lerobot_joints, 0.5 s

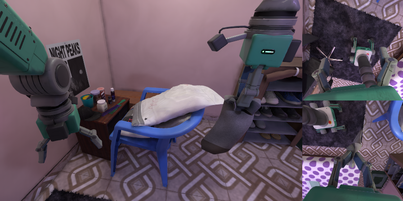R joints 155 29 46 108 -38 -77 -20, 408 -203 1110, -1 0 -100, 94 -34 -1, 7. L joints 161 -13 6 123 16 -38 17, 397 209 951, 0 1 -100, 34 -94 -1, 116. Torso joints 230. Base. Head 0 30. Camera 133 -2 1267, 86 0 -50, 0 -100 0
{"right_j1.pos": 155.4, "right_j2.pos": 28.9, "right_j3.pos": 45.8, "right_j4.pos": 108.3, "right_j5.pos": -38.2, "right_j6.pos": -76.9, "right_j7.pos": -20.0, "right_grip.pos": 6, "left_j1.pos": 161.2, "left_j2.pos": -12.7, "left_j3.pos": 5.9, "left_j4.pos": 122.9, "left_j5.pos": 16.0, "left_j6.pos": -37.8, "left_j7.pos": 17.1, "left_grip.pos": 100, "t1.pos": 229.8, "forward.pos": 0.0, "left.pos": 0.0, "turn_left.pos": 0.0, "pan.pos": 0.1, "tilt.pos": 30.0}

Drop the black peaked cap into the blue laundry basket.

{"right_j1.pos": 155.0, "right_j2.pos": 28.2, "right_j3.pos": 46.1, "right_j4.pos": 107.7, "right_j5.pos": -38.0, "right_j6.pos": -77.0, "right_j7.pos": -20.1, "right_grip.pos": 3, "left_j1.pos": 160.7, "left_j2.pos": -12.2, "left_j3.pos": 5.5, "left_j4.pos": 122.7, "left_j5.pos": 15.8, "left_j6.pos": -37.7, "left_j7.pos": 16.8, "left_grip.pos": 100, "t1.pos": 229.8, "forward.pos": 55.7, "left.pos": 31.0, "turn_left.pos": 0.0, "pan.pos": 0.1, "tilt.pos": 30.0}
